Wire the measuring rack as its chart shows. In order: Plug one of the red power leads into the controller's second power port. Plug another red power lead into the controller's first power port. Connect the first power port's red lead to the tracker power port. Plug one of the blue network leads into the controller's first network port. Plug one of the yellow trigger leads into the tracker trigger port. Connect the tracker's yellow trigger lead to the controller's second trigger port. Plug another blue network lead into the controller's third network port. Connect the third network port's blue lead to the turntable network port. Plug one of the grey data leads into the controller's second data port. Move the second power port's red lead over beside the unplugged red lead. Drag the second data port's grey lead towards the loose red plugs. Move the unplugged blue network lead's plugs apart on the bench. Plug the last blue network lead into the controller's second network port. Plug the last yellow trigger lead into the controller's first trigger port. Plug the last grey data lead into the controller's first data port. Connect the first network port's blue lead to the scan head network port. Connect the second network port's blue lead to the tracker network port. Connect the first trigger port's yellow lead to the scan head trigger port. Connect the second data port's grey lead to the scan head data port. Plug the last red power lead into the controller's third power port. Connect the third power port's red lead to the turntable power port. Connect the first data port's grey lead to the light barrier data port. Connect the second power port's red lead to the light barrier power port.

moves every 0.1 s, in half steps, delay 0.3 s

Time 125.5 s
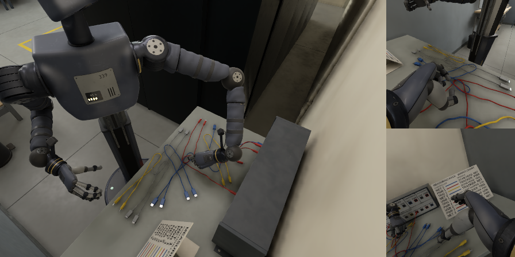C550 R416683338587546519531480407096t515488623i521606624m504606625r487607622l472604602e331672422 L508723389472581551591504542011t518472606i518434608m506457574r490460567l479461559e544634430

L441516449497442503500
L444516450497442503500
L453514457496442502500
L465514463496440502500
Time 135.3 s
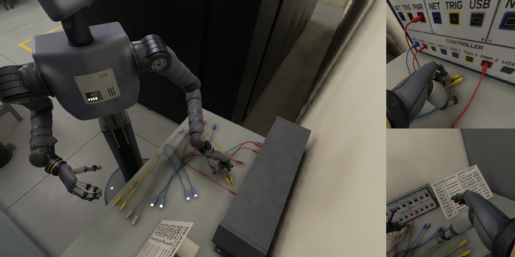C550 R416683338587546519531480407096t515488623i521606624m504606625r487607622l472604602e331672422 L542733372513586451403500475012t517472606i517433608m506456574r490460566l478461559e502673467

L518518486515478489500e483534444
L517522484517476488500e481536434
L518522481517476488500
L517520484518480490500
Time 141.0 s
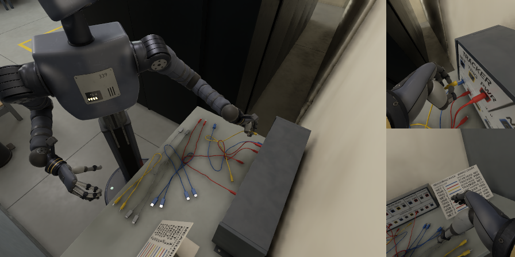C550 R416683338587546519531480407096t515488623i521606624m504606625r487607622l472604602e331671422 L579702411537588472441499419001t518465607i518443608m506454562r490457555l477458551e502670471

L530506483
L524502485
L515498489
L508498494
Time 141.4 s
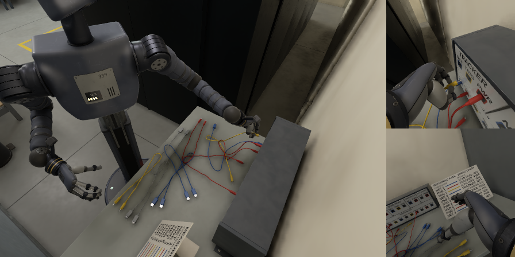C550 R416683338587546519531480407096t515488623i521606624m504606625r487607622l472604602e331671422 L582703409538588472440500420001t518465607i518443608m506454562r490457556l478458551e504670469

L503496497
L502494495
L504496494
L508500494t501487492i503512492m500501500l501500500
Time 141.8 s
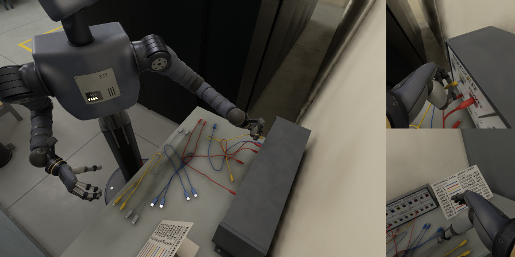C550 R416683338587546519531480407096t515488623i521606624m504606625r487607622l472604602e331671422 L586703407538588471440500420001t518465607i519443608m506454562r490457556l478458551e507670466

L508500494t501485491i503515491
Lt502483489i504517489
Lt502480487i504519487
Lt503478485i505521484
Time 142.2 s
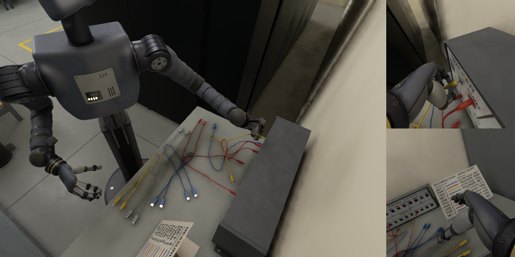C550 R416683338587546519531480407096t515488623i521606624m504606625r487607622l472604602e331671422 L587702406538588472440500420001t518465606i518443608m506454562r490457556l478458551e507670465

Lt503476483i505522482
hold
L504494494
L504492494
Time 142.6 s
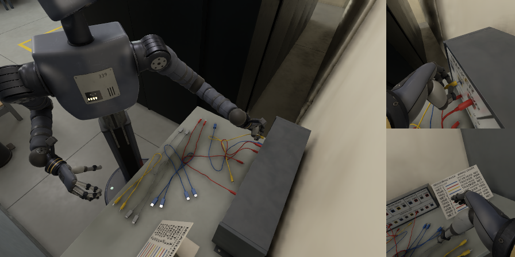C550 R416683338587546519531480407096t515488623i521606624m504606625r487607622l472604602e331671422 L587703406538588472440500420000t517464606i519443608m506455562r490457556l478458551e507670465

L507492491
L509494485e513494495
L508496483
L510494483
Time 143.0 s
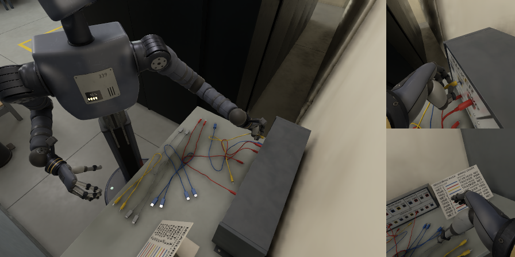C550 R416683338587546519531480407096t515488623i521606624m504606625r487607622l472604602e331671422 L587702406538588472440500420000t517464607i519443608m506455562r490457556l478458551e508670465

L511494480
L514496477
L513496475
L514496472
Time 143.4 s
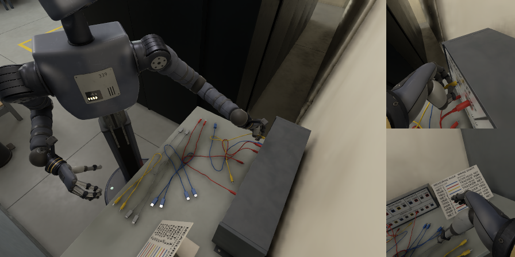C550 R416683339587546519531480407096t515488623i521606624m504606625r487607622l472604602e331671422 L588702405538588472441500419000t516464607i518443608m506455562r490457556l478458551e509670464

hold
hold
R501502493
hold
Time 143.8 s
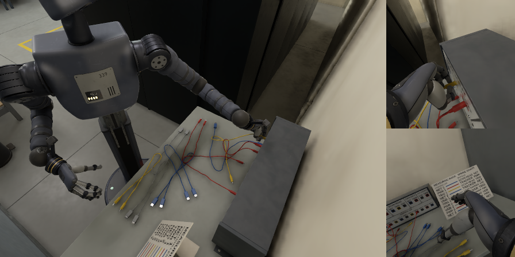C550 R416683339587546519531480407096t515488623i521606624m504606625r487607622l472604602e331671422 L589702404538589473441500419000t515463606i518442609m506455562r490457556l478458551e511670461

hold
L499498492500502500500t505483489i504520487
L493500503500500500500t502494497i502508497
L492500506t500501500i500499500
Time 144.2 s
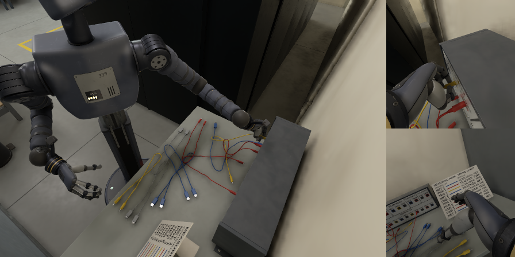C550 R416683339587546519531480407096t515488623i521606624m504606625r487607622l472604602e331671422 L589702404538588472441500419000t514462606i518441609m506455562r490457556l478458551e511670461

Lt499502500i499498500
R498500501 L493500503500500500500t499504500i499497499
Lt499505500i499496499
R503500501 Lt501508501i499493499m500501505r500502503l500502504
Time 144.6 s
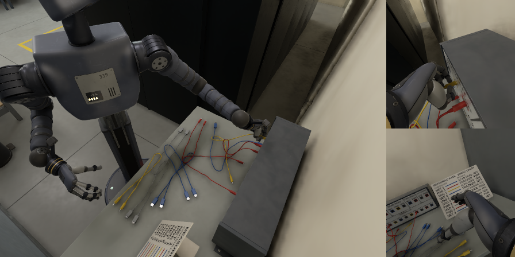C550 R416683338587546519531480407096t515488623i521606624m504606625r487607622l472604602e331671422 L589702404538588472442500419000t515463606i519441610m506455562r490457556l478458551e510670462

L503500501t502506500i499496499m500501506r500501503l500501503
Lt503504500i500499499m500500506r500502506l501502506
L500500500t502501500m500500506r500501503l501500503
L496492500m500500506l500500503
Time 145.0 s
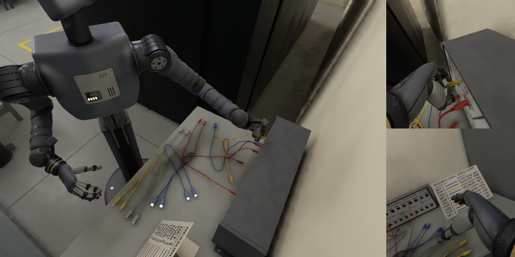C550 R416683338587546519531480407096t515488623i521606624m504606625r487607622l472604602e331671422 L588702405538588472442500419007t514468606i517436609m506456563r490457557l478459551e509670463

R497500499 L484470504r500500502l500500502e502492514
L465454504500506500500t501500500
L438460487499518498500m500500501r500500502
L419478467498530496500r500500502l501500501e471500534
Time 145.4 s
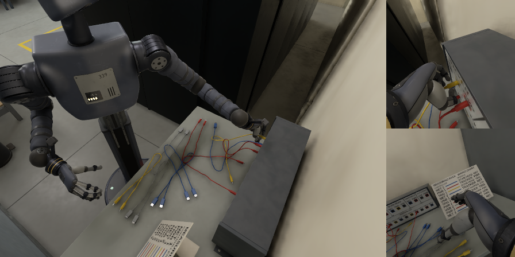C550 R416683338587546519531480407096t515488623i521606624m504606625r487607622l472604602e331671422 L588702405538588473442500419011t517472606i517434608m506456571r490459562l479460556e509670463

L415504447496540495500e472498531
L422530435497546497500e475498528
L437556433497546497500r500501501l500501501e476500521
L449576441495544498500e477500518
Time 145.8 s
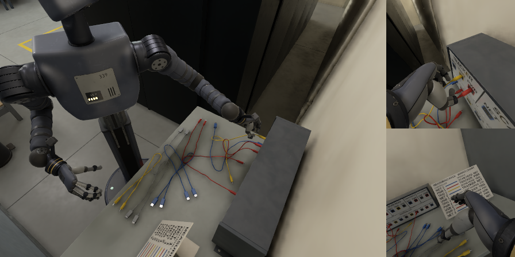C550 R416683338587546519531480407096t515488623i521606624m504606625r487607622l472604602e331672422 L576693402536588467432500427011t518472606i517434608m506456574r490459564l478460558e506669469

L459592450496540500500e479504513
L468600459496534500500e481508506
L475604467495530498500e482510499
L481598476496526500500
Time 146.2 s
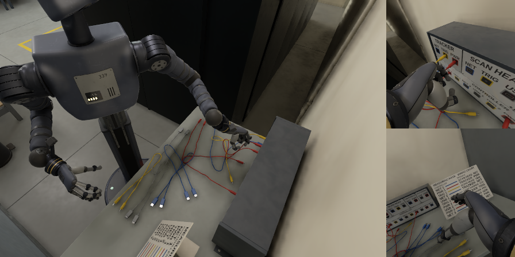C550 R416683338587546519531480407096t515488623i521606624m504606625r487607622l472604602e331672422 L562702389526586456414501449011t518472606i517434608m506456574r490460565l479461559e501669474

L488578483497520499500
L495554489497512499500
L498530494498506501500
L498512496
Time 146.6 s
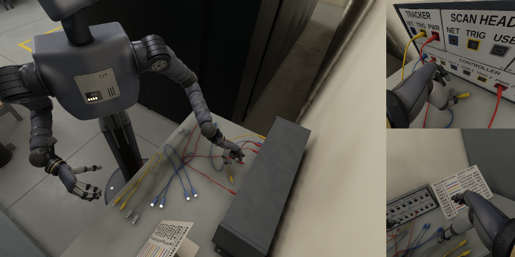C550 R416683338587546519531480407096t515488623i521606624m504606625r487607622l472604602e331671422 L554725380514584448403500474011t518472606i517434608m506456574r490460566l478461560e497671474

L499504498500502500500
hold
hold
L502516484509498501500
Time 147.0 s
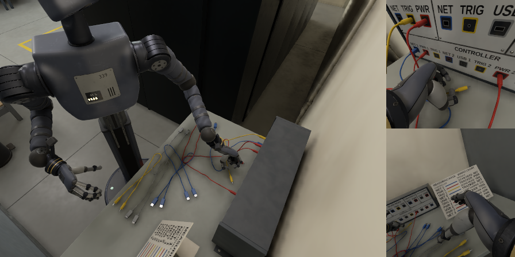C550 R416683338587546519531480407096t515488623i521606624m504606625r487607622l472604602e331671422 L554733378511584446402500480011t518472606i517434608m506456574r490460566l478461560e495673472

L504532468517494504500
L503538462519494503500e515526439
L503538466516496502500
L501532478
